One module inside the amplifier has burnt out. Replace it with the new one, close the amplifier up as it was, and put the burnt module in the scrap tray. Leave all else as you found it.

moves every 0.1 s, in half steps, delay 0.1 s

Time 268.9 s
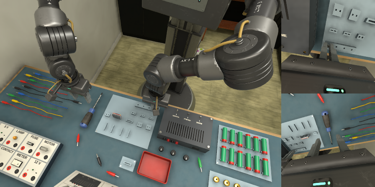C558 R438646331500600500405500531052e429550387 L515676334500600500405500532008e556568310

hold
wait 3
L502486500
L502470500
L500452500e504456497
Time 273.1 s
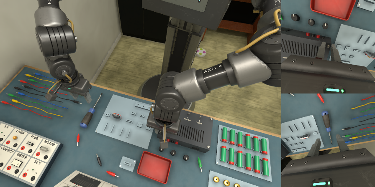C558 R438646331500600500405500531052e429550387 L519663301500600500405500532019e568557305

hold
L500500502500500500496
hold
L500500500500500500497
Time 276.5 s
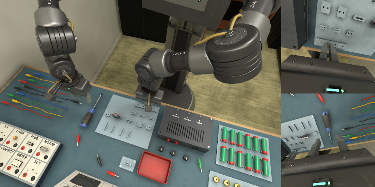C558 R438646331500600500405500531052e429550386 L508673336500600500405500532008e551566313

L500504500
L500500500
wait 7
L502500498
L502502496
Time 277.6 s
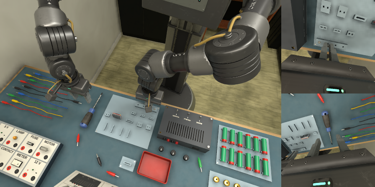C558 R438646331500600500405500531052e429550386 L508673336500600500405500532008e551567314

L502504496
L502506498
L502506500
L502506500
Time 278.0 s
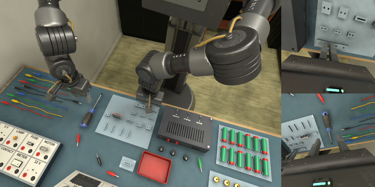C558 R438646331500600500405500531052e429550386 L508674336500600500405500532008e551567313

L500506500
L500508498
hold
hold
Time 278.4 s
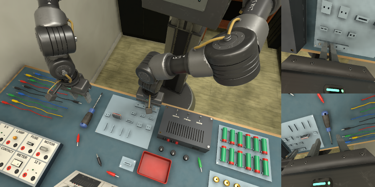C558 R438646331500600500405500531052e429550386 L508676336500600500405500532008e551569313

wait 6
L502500500500500500511
hold
hold
hold
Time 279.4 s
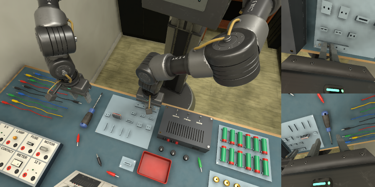C558 R438646331500600500405500531052e429550386 L508676335500600500405500532017e552569313

hold
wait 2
L500486500e494484501
L500472500
L500452500
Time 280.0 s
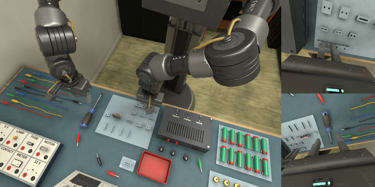C558 R438646331500600500405500531052e429550386 L508675335500600500405500532019e551568313

L500438502
L500432500
L504434497
L514450488
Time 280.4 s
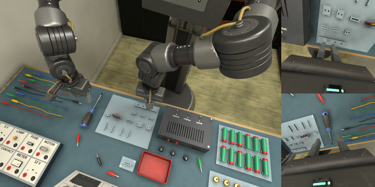C558 R438646331500600500405500531052e429550387 L508664335500600500405500532019e553559312

L527466477
L538484466
L549494458
L552500454e553488478
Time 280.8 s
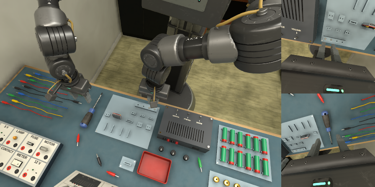C558 R438646331500600500405500531052e429550387 L513657332500600500405500532019e559553310

L552500454
L552500456
L556498456
L555498458
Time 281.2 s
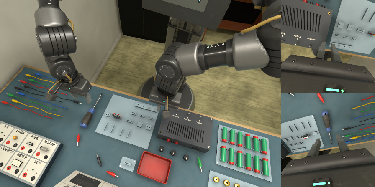C558 R438646331500600500405500531052e429550387 L523657322500600500405500532019e570551305

L556496456
L556498456
L554498454
L552500454
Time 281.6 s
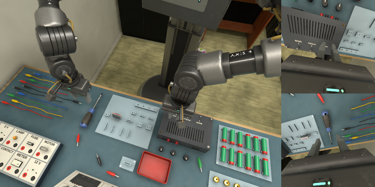C558 R438646331500600500405500531052e429550387 L534656313500600500405500532019e582550302

L550498452e561510491
L552500456
L551500458
L553500458
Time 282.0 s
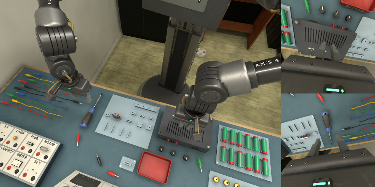C558 R438646331500600500405500531052e429551387 L543656304500600500405500532019e594552300

L553500458
L554498456e559512499
L554496456e558514501
L556496454
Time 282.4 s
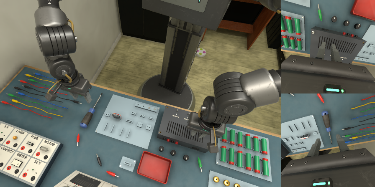C558 R438646331500600500405500531052e429550387 L554656295500600500405500532019e605552299

L553500458
L536510468
L518522484
L505528495
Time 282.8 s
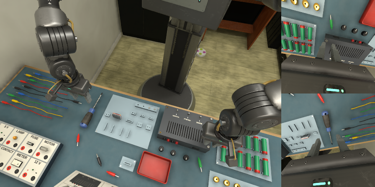C558 R438646331500600500405500531052e429550387 L564656287500600500405500532019e614554300

L500524498
L500516500
hold
hold
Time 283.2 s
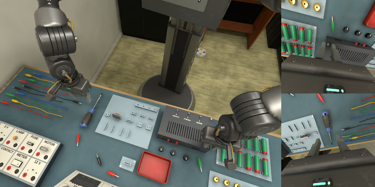C558 R438646331500600500405500531052e429550387 L564661286500600501405500532019e613557299

hold
hold
hold
L498498500
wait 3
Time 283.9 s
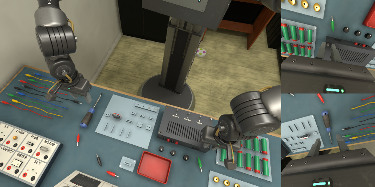C558 R438646331500600500405500531052e429550387 L564661286500600500405500532019e613557299

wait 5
L500504502
L500510502
L502514502
L504512502
L502508502
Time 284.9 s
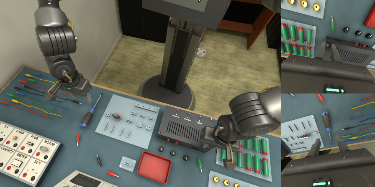C558 R438646331500600500405500531052e429550387 L564662286500600500405500532019e613558299

hold
L500500502
hold
hold
L500500500500500500496
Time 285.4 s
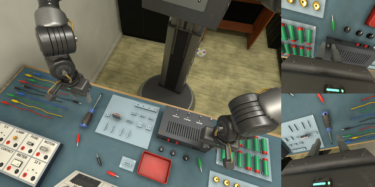C558 R438646331500600500405500531052e429550387 L564663287500600500405500532019e613559299

hold
L500500500500500500496
L500498500500500500496
hold
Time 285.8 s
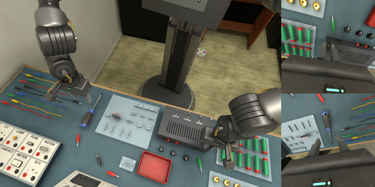C558 R438646331500600500405500531052e429550387 L564663287500600500405500532014e613559299

L500500500500500500497
hold
hold
hold
L500500500500500500497
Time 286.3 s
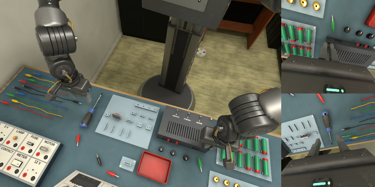C558 R438646331500600500405500531052e429550387 L564663287500600500405500532008e613559299

hold
hold
L500488500
L498474502
L493464505
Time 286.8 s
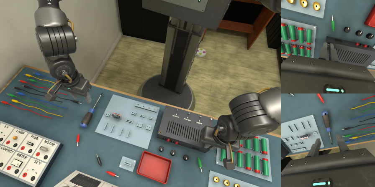C558 R438646331500600500405500531052e429550387 L564662287500600500405500532008e613558299

L484464512
L473474523
L462490534
L455500537e458496497
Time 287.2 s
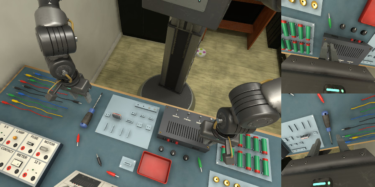C558 R438646331500600500405500531052e429550387 L561656290500600500405500532008e613555300

L453502537
L451500536
L452500534
L451500536
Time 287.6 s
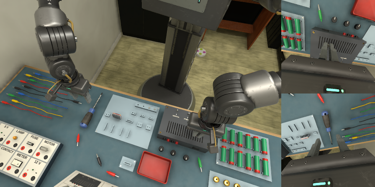C558 R438646331500600500405500531052e429551387 L551656297500600500405500532008e604554299

L453502537
L455502537
L455502537
L455500537
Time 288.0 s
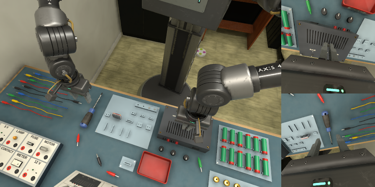C558 R438646331500600500405500531052e429551387 L543657304500600500405500532008e595556299

L455500539
L455502541e449500506
L455504541
L453504539
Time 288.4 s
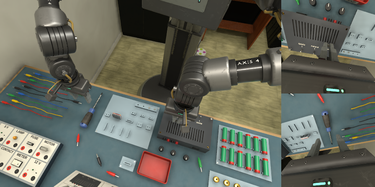C558 R438646331500600500405500531052e429550387 L535657311500600500405500532008e586556300

L454502535
L454498535
L453498537
L453502539
